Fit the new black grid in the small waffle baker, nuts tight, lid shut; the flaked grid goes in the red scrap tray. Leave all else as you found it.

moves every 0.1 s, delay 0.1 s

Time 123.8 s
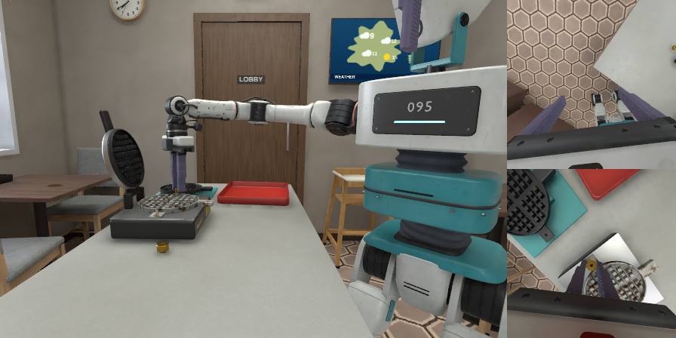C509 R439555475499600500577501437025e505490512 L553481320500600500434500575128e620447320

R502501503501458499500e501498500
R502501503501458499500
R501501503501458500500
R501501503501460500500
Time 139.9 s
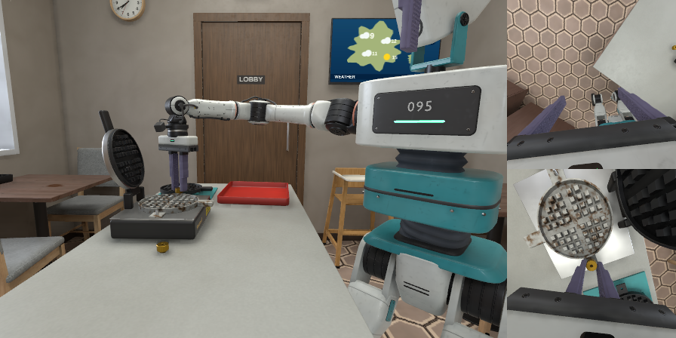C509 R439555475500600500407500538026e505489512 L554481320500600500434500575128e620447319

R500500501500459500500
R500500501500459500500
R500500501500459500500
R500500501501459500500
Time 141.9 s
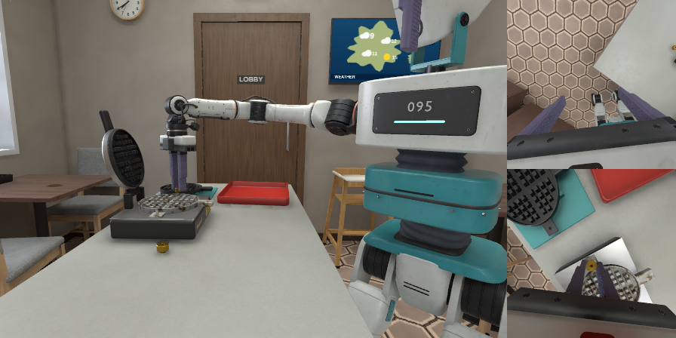C509 R439554475500600500586500450026e505489511 L554481320500600500434500575128e620447319

R500500501500458500500
R500500501501458500500
R500499501501463500500
R500499501500473500500
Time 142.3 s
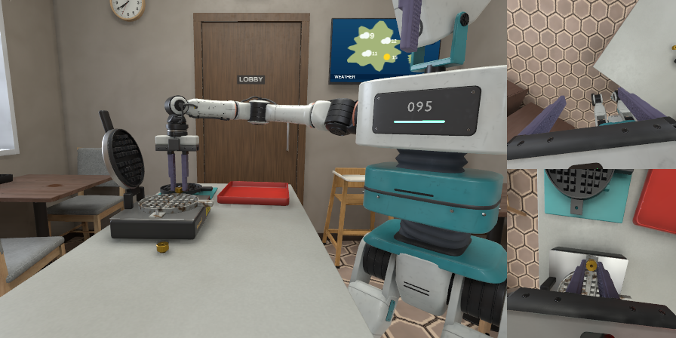C509 R439554475500600500599500511026e505490511 L554481320500600500434500575128e620447320

R500499501500475500500
R500499501500467500500
R500500501500461500500e501498500
R500500501500460500500
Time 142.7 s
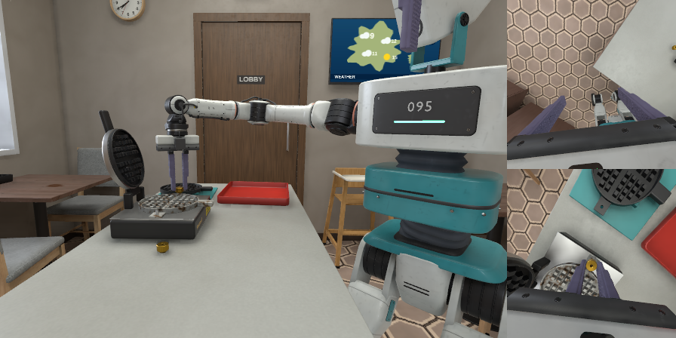C509 R439554475500600499584500554026e505490512 L554481320500600500434500575128e620447320

R500500501501460501500
R500500501501459501500
R500500501500459500500
R500500501500459499500
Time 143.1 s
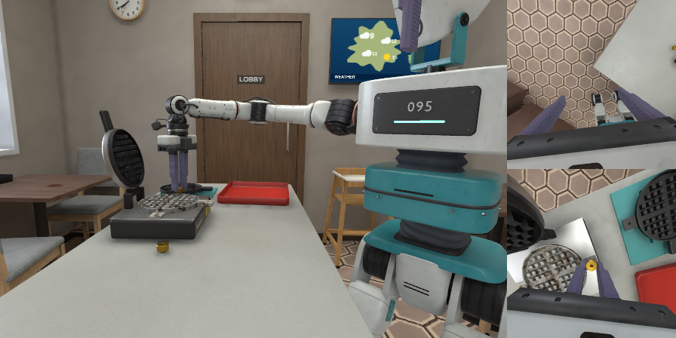C509 R439554475500600499537501593026e505490512 L554481320500600500434500575128e620447319

R500500500500459500500
R500500500501459500500e501497499
R500500500500469500500
R500500500500485500500
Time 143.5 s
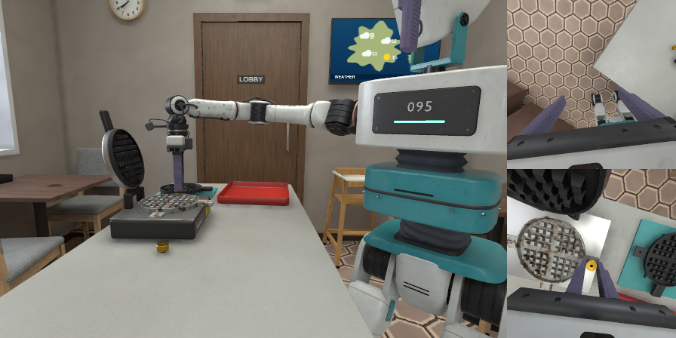C509 R439554475501600500477501597026e505489512 L554481320500600500434500575128e620448320

hold
hold
hold
R500498501
R500497501
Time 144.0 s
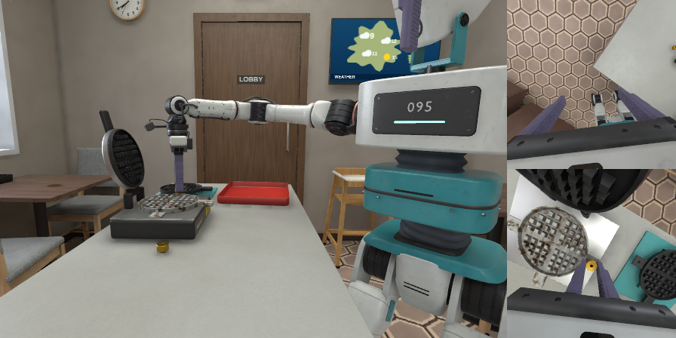C509 R439554475501600499470501595026e505489512 L554481320500600500434500575128e620448320

R500497501
hold
hold
hold
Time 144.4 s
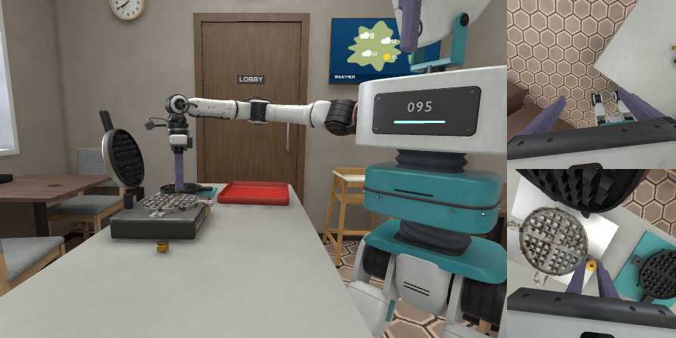C509 R439554475501600499470501595026e505489512 L554481320500600500434500575128e620448320

R500498500
R500496500
R500496500
hold
hold
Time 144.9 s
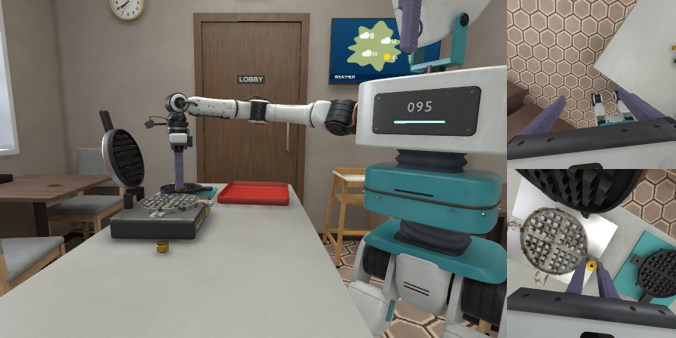C509 R439553475501600500470501596026e505489512 L554481320500600500434500575128e620448320

hold
R500496500
R500493500
R500491500
R500492500
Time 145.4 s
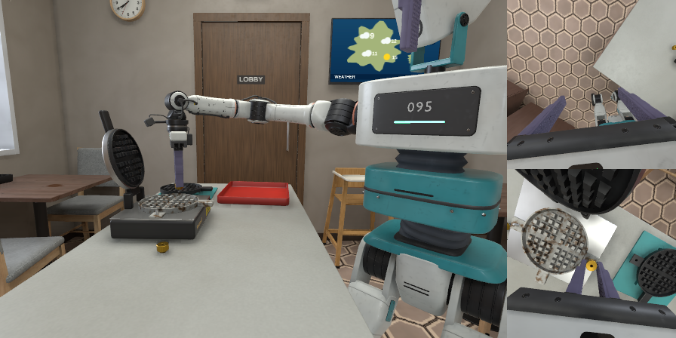C509 R439550475501600500470501596026e505489511 L554481320500600500434500575128e620448320

R499495500
hold
hold
hold
R501499504500501500500
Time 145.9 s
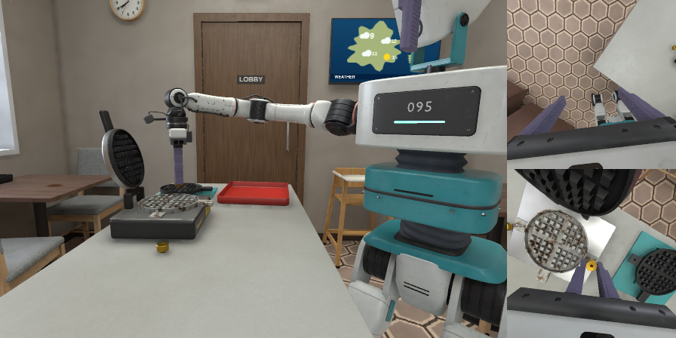C509 R439549475501600499470501595026e505488511 L554481320500600500434500575128e620448320

R502499509500503500500
R503500513500503500500
R503501514500503500500
R503501515500503500500
